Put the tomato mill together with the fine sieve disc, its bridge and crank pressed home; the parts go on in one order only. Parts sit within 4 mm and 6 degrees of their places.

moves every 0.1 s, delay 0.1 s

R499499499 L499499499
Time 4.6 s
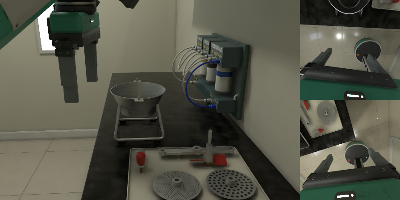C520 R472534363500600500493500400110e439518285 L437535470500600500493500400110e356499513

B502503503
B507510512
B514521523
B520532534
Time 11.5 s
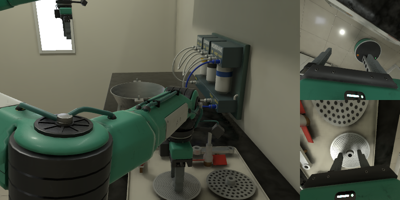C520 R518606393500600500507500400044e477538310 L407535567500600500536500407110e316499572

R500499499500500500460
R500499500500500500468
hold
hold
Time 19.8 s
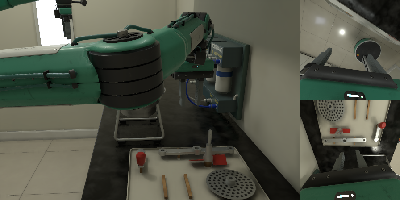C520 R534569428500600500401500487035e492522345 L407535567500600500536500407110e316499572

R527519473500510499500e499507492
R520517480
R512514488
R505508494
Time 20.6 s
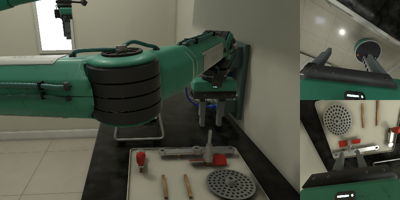C520 R543577419500600500400500496035e491525341 L407535567500600500536500407110e316499572

R501513499
R501521499500501500500
R501524499
R500522499
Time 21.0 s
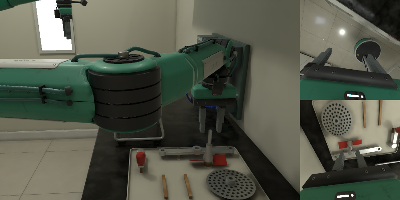C520 R544585419500600500400500497035e492529342 L407535567500600500536500407110e316499572

R500517499
R499513499
R499509499
R499505498
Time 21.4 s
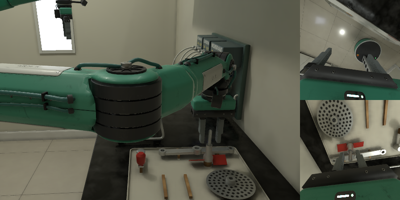C520 R544591419500600500400500497035e492532342 L407535567500600500536500407110e316499572

hold
hold
R499499499500500500465
hold
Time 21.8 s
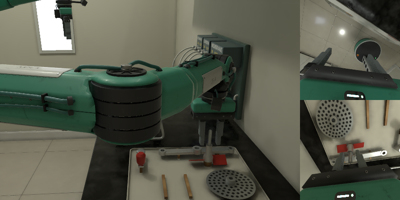C520 R544592419500600500400500497023e492532342 L407535567500600500536500407110e316499572

hold
hold
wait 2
R499492500e501495502
R498484500e500490502
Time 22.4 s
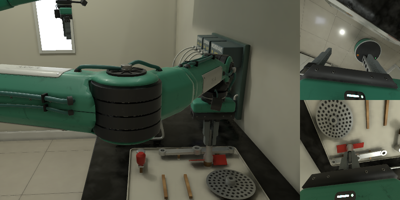C520 R544591419500600500400500497009e492532342 L407535567500600500536500407110e316499572

R498474501
R496467502500499500500
R490458508501493500500
R483456514500486500500
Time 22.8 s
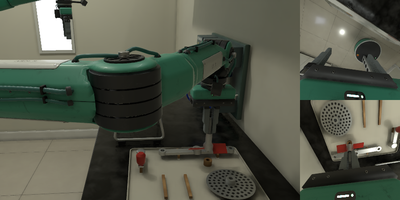C520 R542579421500600500400500493009e491526342 L407535567500600500536500407110e316499572

R479458519500479500500
R478462522500474500500e502482515
R478466523500471500500e502483517
R477467523500471500500e502485518
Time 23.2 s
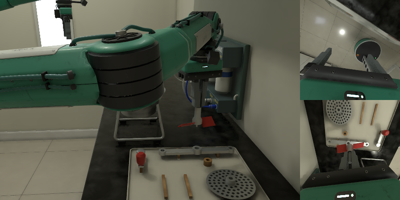C520 R533562430501600500409500459009e492518347 L407535567500600500536500407110e316499572

R475470524500471501500e501488519
R473471525500470500500e501487520
R471474527500470500500e501488522
R472476529500471500500e501489524
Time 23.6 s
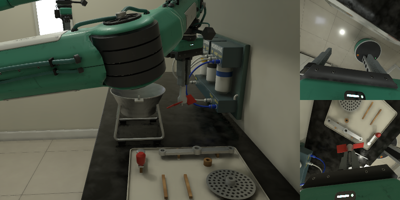C520 R523551441500600500434500425009e492513354 L407535567500600500536500407110e316499572

R471480530500471500500e501491527
R471483531501471500500e500493528
R470487532500471501500e499495529
R469490532500471501500e499496531
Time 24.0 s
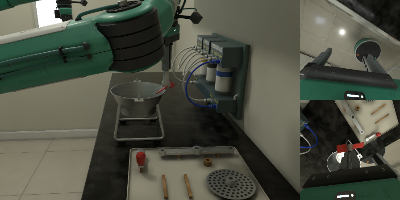C520 R511544455500600500471500404009e492510365 L407536567500600500536500407110e316499572

R467493534500472500500e498497532
R466498535501475500500e497499533
R466503533500484500500
R470506529500493500500
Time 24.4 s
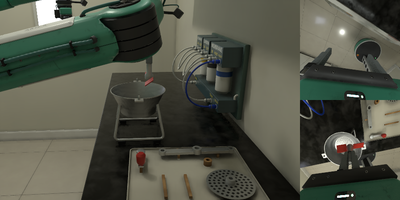C520 R498544469500600500505500400009e492509379 L407535567500600500536500407110e316499572

R477507521
R485506513
R492503505
hold
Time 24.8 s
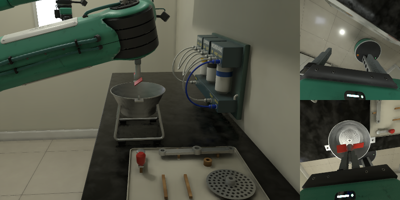C520 R491547476500600500507500400009e491510385 L407535567500600500536500407110e316499572

hold
hold
R499498499
R499503499
R500511499
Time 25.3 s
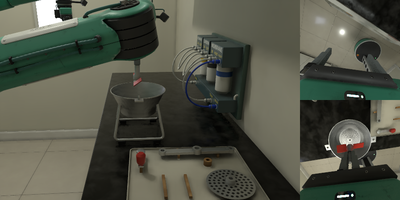C520 R491547477500600500506500400009e491510385 L407535567500600500536500407110e316499572

R501522499
R501529498
R501533498e504517498
R500533498e503516498
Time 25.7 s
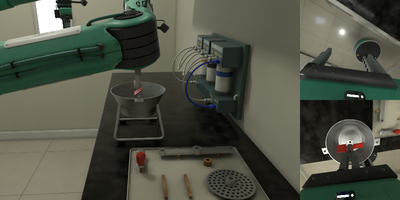C520 R491559477500600500506500400009e492516384 L407535567500600500536500407110e316499572

R499528498e502513499
R498519499
R499511499
R499509499
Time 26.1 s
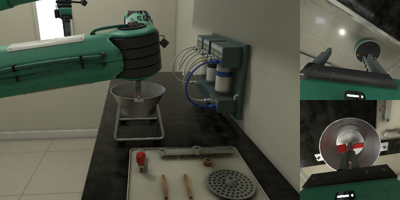C520 R491568477500600500507500400009e493521384 L407535567500600500536500407110e316499572

R499508498
R499508499
R500506499
hold
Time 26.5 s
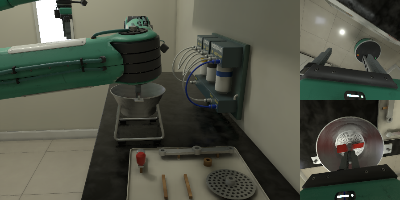C520 R491572477500600500506500400009e493523384 L407535567500600500536500407110e316499572

hold
R499499498
hold
R499499498500500500526
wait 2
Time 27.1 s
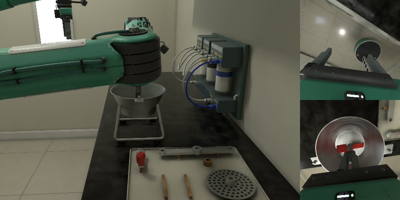C520 R491572476500600500506500400032e493523383 L407535567500600500536500407110e316499572

hold
R500496499
R500489499
R500479499
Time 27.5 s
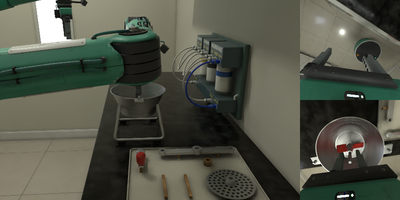C520 R491570477500600500506500400035e493522384 L407535567500600500536500407110e316499572

R500471498
R507470489
R519474476
R531486464e503494469
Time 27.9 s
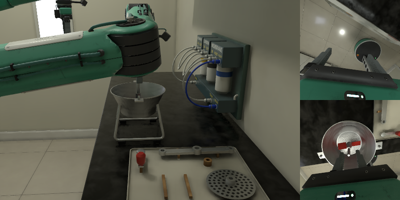C520 R495559473500600500506500400035e493517380 L407536567500600500536500407110e316499572

R538501458e504503463
R540514456500500500506e503510462
R539522457e502514464
R539525459500501500500e501515468
